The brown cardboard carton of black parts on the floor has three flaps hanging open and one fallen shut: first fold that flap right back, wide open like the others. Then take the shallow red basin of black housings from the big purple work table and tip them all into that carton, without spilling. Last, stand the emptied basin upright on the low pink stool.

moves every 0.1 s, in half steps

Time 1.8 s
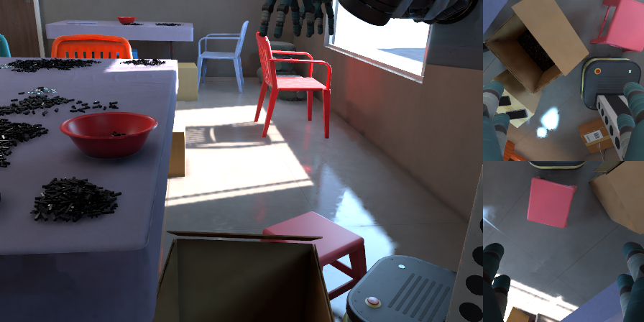C521 R559522585500600500438500422112t519434631i519566631m481566631r481434631e620498618 L530516497501600499562500578112t519566631i519434631m481434631r481566631e557496434

R504498500 L504498500t500499500i500501500m500501500r500499500
L500510502504498500500t500488500i500512500m500512500r500488500
L496528504508496497500
R502500500 L492556507516492495500t500489500i500511500m500511500r500489500
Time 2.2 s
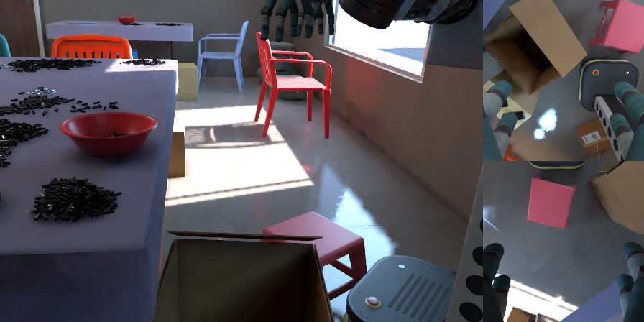C521 R559522585500600500438500422112t519434631i519566631m481566631r481434631e620498618 L529519498502600502561497579096t519555631i519444631m481444631r481556631e558497434

L488582507523486492500t500489500i500511500m500511500r500489500
L492602495529482492500t500499500i500501500m500501500r500499500
L496612476533478489500t500489501i500517501m500517501r500483501
L505614456533478489500t500496500i500504500m500504500r500496500e598608467
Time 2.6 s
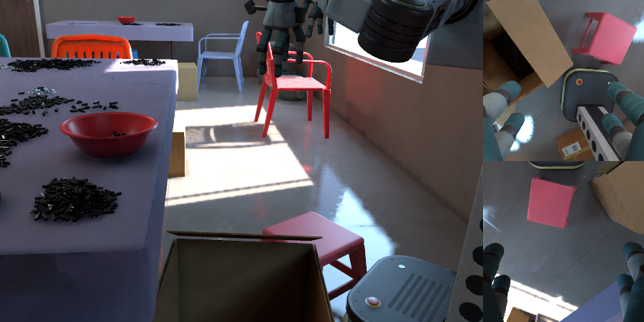C521 R559522585500600500438500422112t519434631i519566631m481566631r481434631e620498618 L527536497507598520552479583077t519547632i519454632m481454632r481546632e565509430

L510610441531476490500t500497499e610602474
L515606431529476490500t500497499i500505499m500505499r500495499e619590481
L518602422527476490500t500484499i500525497m500525497r500475497e620578491
L520600418527476488500t500498500i500501500m500501500r500499500e614562499
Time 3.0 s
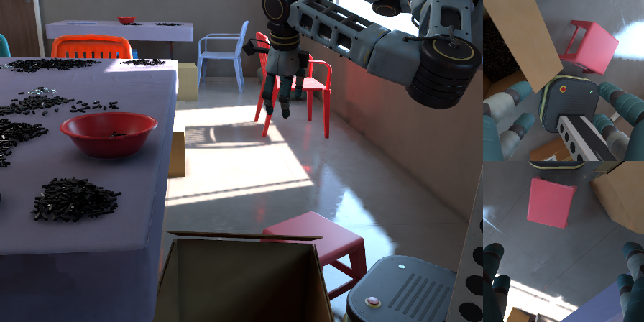C521 R559522585500600500438500422112t519434631i519566631m481566631r481434631e620498618 L529555485509592539538461584055t519537631i519466631m481466631r481534631e585526426

L522598416525476488500t500504500i500494500m500494500r500506500
L522596416525478488500
L524596416523478490500
L524596416523478490500
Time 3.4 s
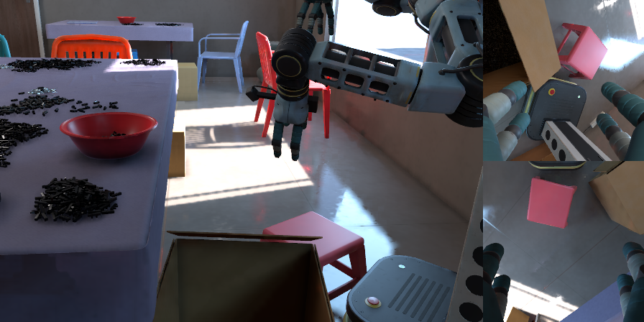C521 R559522585500600500438500422112t519434631i519566631m481566631r481434631e620498618 L533571471509584554523445580073t519545631i519456632m481456632r481544632e602534428

L524598416523478488500
L522592420521478488500
L521582428519480491500
L516566441516484493500
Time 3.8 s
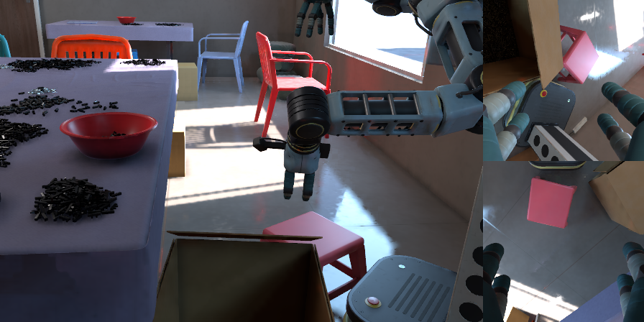C521 R559522585500600500438500422112t519434631i519566631m481566631r481434631e620498618 L536587458507575566509433574073t519545631i519455632m481455632r481545632e608538431

L513550455512488495500
L508530471
L505514486502496498500
hold
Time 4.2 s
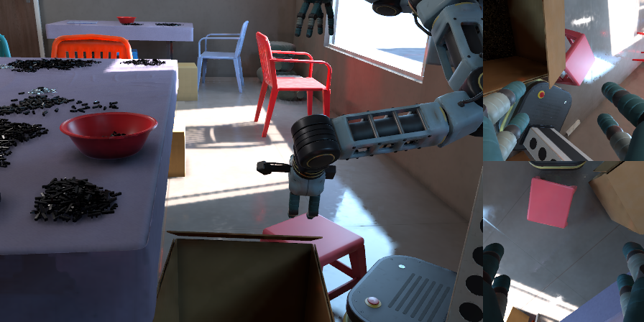C521 R559522585500600500438500422112t519434631i519566631m481566631r481434631e620498618 L537592453506571570505430571073t519545631i519455632m481455632r481545632e608539432

hold
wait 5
L504498500
R504506502e500508500 L504504500e500510502
R504518502e500520500 L504516500e500522502
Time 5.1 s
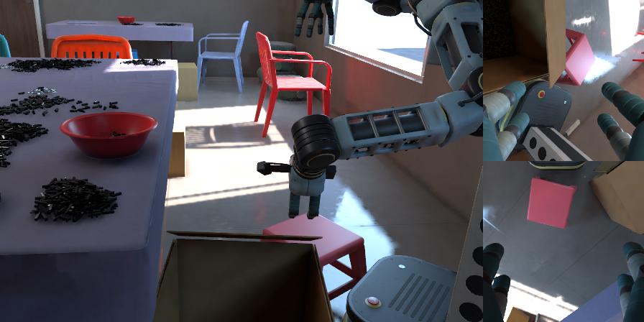C521 R559522585500600500438500422112t519434631i519566631m481566631r481434631e620498618 L537592453506572570505430571073t519545631i519455632m481455632r481545632e608539432

R504534500e500534500 L502532502e500538502
R502546500e500546498 L502546502e498548500
R502558500e500556500 L502560502e498554502
R502560500e500558500 L502562500e496554502
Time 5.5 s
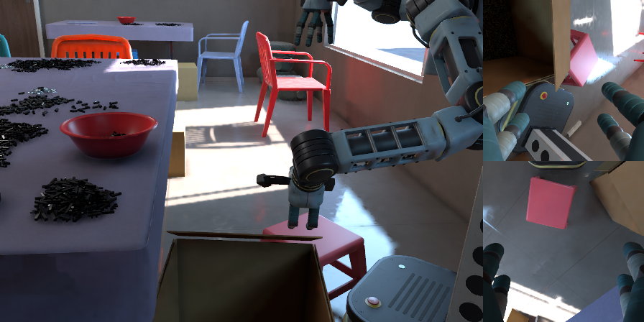C521 R559529585500600500438500422112t519434631i519566631m481566631r481434631e620506618 L537600453506572570505430571073t519545631i519455632m481455632r481545632e608546432

R502558500e500556500 L502558500e496552500
R504554502e500552500 L502552500e498552500
R504552502e500552500 L502550500e500552500
R504550500e500552500 L502550500e500552500
